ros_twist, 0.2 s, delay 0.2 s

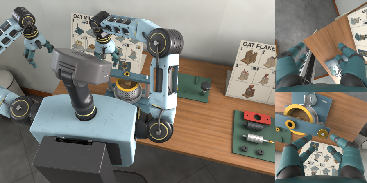R 412 23 267, 0 0 -100, -15 99 0, 44, tips 18 -30 131, 19 30 131, -19 25 131, -19 -25 131. L 401 330 270, 0 0 -100, 79 -61 0, 84, tips 18 50 131, 19 -50 131, -19 -50 131, -19 50 131. Base. Camera -347 -229 1083, 59 9 -80, 13 -99 -2

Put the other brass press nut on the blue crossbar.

right_twist: {linear: {x: 0.096, y: -0.207, z: -0.067}, angular: {x: 0.02, y: 0.01, z: 1.96}}
right_gripper: {position: 0.043}
right_thumb: {thumb_x: 0.000, thumb_y: 0.000, thumb_z: 0.000}
right_index: {index_x: 0.000, index_y: 0.000, index_z: 0.000}
right_middle: {middle_x: 0.000, middle_y: 0.005, middle_z: 0.000}
right_ring: {ring_x: 0.000, ring_y: 0.000, ring_z: 0.000}
left_twist: {linear: {x: 0.000, y: 0.000, z: 0.000}, angular: {x: 0.00, y: 0.00, z: 0.00}}
left_gripper: {position: 0.083}
left_thumb: {thumb_x: 0.000, thumb_y: 0.000, thumb_z: 0.000}
left_index: {index_x: 0.000, index_y: 0.000, index_z: 0.000}
left_middle: {middle_x: 0.000, middle_y: 0.000, middle_z: 0.000}
left_ring: {ring_x: 0.000, ring_y: 0.000, ring_z: 0.000}
cmd_vel: {linear: {x: 0.000, y: 0.000}, angular: {z: 0.00}}
